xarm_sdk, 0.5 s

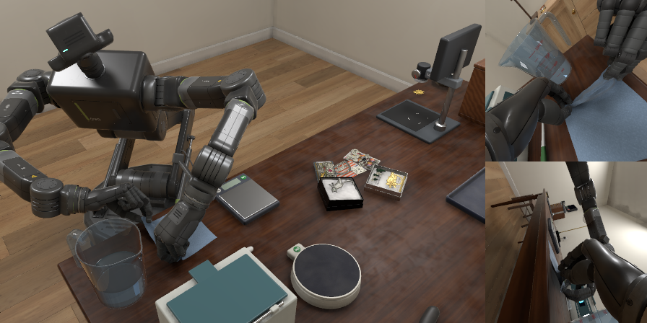R 615 278 31, 23 76 -60, -64 59 49, 0, tips 13 41 125, 23 47 124, 2 48 126, -10 43 56, -22 42 51. L 693 367 14, 0 -1 -100, -75 66 -1, 0, tips 16 -44 122, 23 -56 124, 5 -54 124, -10 -43 56, -22 -42 51. Camera 1296 601 750, -78 -11 -61, -12 99 -1
right.set_servo_cartesian([614.8, 278.4, 31.1, 140.8, 38.7, -159.4])
right.set_gripper_position(0)
right.move_thumb(12.8, 41.1, 124.7)
right.move_index(23.2, 46.7, 124.2)
right.move_middle(2.4, 48.4, 125.8)
right.move_ring(-10.1, 43.0, 55.9)
right.move_little(-22.0, 41.9, 50.9)
left.set_servo_cartesian([693.5, 367.0, 14.0, -179.6, -0.1, -131.2])
left.set_gripper_position(0)
left.move_thumb(15.8, -44.3, 121.7)
left.move_index(23.3, -55.6, 124.3)
left.move_middle(5.5, -54.3, 123.7)
left.move_ring(-10.0, -43.2, 55.9)
left.move_little(-21.8, -41.7, 51.0)

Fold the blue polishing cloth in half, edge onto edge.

right.set_servo_cartesian([608.3, 284.2, 60.6, 152.8, 42.4, -152.7])
right.set_gripper_position(3)
right.move_thumb(17.0, 60.1, 117.6)
right.move_index(20.8, 40.0, 121.6)
right.move_middle(4.9, 38.7, 120.8)
right.move_ring(-10.7, 42.4, 55.7)
right.move_little(-21.6, 41.9, 50.9)
left.set_servo_cartesian([685.3, 373.6, 40.5, -177.3, -0.1, -133.1])
left.set_gripper_position(2)
left.move_thumb(16.8, -55.7, 117.0)
left.move_index(21.4, -47.5, 121.4)
left.move_middle(5.5, -48.7, 121.1)
left.move_ring(-10.2, -43.5, 55.6)
left.move_little(-21.5, -41.6, 51.4)
